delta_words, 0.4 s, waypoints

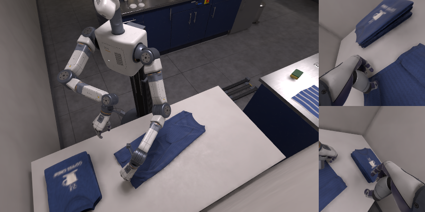R -326 926 470, -5 100 -7, -57 -9 -82, 29, tips 15 16 124, 15 77 126, 7 43 74, -10 41 66, -21 39 60. L -195 1132 291, 6 100 4, 81 -7 58, 19, tips 15 -23 124, 15 -70 125, 6 -44 75, -10 -40 66, -21 -39 60. Base. Camera 1183, 0 81 59, 100 0 0

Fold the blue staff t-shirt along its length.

R right 0 open 1t500500500i500500500m500500499r500500500l500500500 L right 5 up 42 near 2 tipnear 1 ccw 2 tipleft 1 open 1t500500500i500500500m500500500r500500500l500500500 B500500500
